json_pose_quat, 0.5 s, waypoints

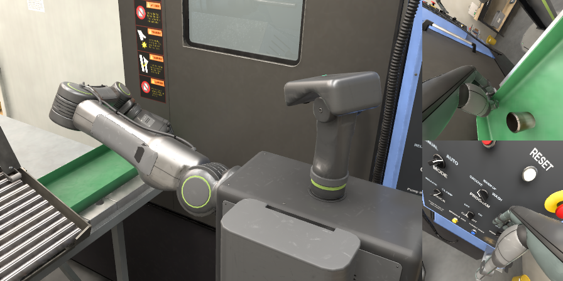R 337 -365 1290, 0 0 -100, 100 0 0, 114, tips 18 -13 147, 25 124 148, 5 125 149, -15 125 145, -33 123 122. L 437 706 978, 40 0 -91, 0 100 0, 0, tips 19 -48 147, 26 -63 149, 5 -64 149, -14 -63 144, -33 -60 130. Camera -669 -224 1754, 75 49 -45, 55 -84 0
{"right": {"position": [0.337, -0.365, 1.290], "rotation": [0.000, -0.707, -0.707, 0.001], "gripper": 0.114, "thumb": [0.018, -0.013, 0.147], "index": [0.025, 0.124, 0.148], "middle": [0.005, 0.125, 0.149], "ring": [-0.015, 0.125, 0.145], "little": [-0.033, 0.123, 0.122]}, "left": {"position": [0.437, 0.706, 0.978], "rotation": [0.206, -0.002, 0.978, -0.001], "gripper": 0.000, "thumb": [0.019, -0.048, 0.147], "index": [0.026, -0.063, 0.149], "middle": [0.005, -0.064, 0.149], "ring": [-0.014, -0.063, 0.144], "little": [-0.033, -0.060, 0.130]}}

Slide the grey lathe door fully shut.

{"left": {"position": [0.437, 0.705, 0.978], "rotation": [0.206, -0.003, 0.979, -0.001], "thumb": [0.019, -0.047, 0.147], "index": [0.026, -0.064, 0.149], "middle": [0.005, -0.065, 0.149], "ring": [-0.014, -0.064, 0.144], "little": [-0.033, -0.061, 0.130]}}
